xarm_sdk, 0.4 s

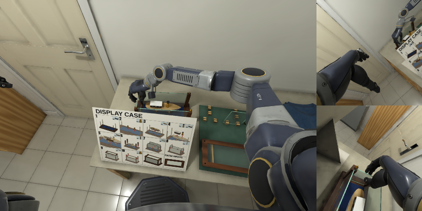R 542 33 944, -1 7 -100, 32 95 7, 13, tips 15 33 124, 23 61 126, 7 61 125, -10 40 62, -22 40 56. L 381 407 1231, 18 -11 -98, -85 49 -21, 96, tips 15 12 123, 21 -106 124, 4 -106 125, -13 -107 122, -28 -104 102. Base. Head -9 56. Camera 103 -9 1539, 54 -8 -83, -15 -99 0
right.set_servo_cartesian([541.6, 33.4, 944.2, 176.2, -1.7, 161.6])
right.set_gripper_position(115)
right.move_thumb(14.8, 32.7, 124.4)
right.move_index(23.3, 60.9, 125.7)
right.move_middle(6.7, 60.7, 125.1)
right.move_ring(-10.0, 39.6, 61.9)
right.move_little(-21.5, 39.6, 56.4)
left.set_servo_cartesian([381.4, 407.2, 1231.3, -167.9, -0.1, -120.2])
left.set_gripper_position(850)
left.move_thumb(15.0, 12.0, 123.1)
left.move_index(21.1, -105.7, 124.2)
left.move_middle(4.0, -106.2, 125.3)
left.move_ring(-12.5, -106.9, 121.5)
left.move_little(-28.1, -104.4, 102.2)
base.move(0.0, 0.0, 0.0)
head.move(-8.5, 56.5)

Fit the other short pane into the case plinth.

right.set_servo_cartesian([541.1, 30.3, 958.0, 176.2, -1.7, 161.3])
right.set_gripper_position(122)
right.move_thumb(15.0, 32.5, 124.5)
right.move_index(23.3, 61.0, 125.7)
right.move_middle(6.6, 61.1, 125.1)
right.move_ring(-10.0, 39.8, 65.4)
right.move_little(-21.1, 39.2, 59.3)
left.set_servo_cartesian([381.6, 407.2, 1231.2, -167.9, -0.1, -120.2])
base.move(0.1, -0.2, 0.0)
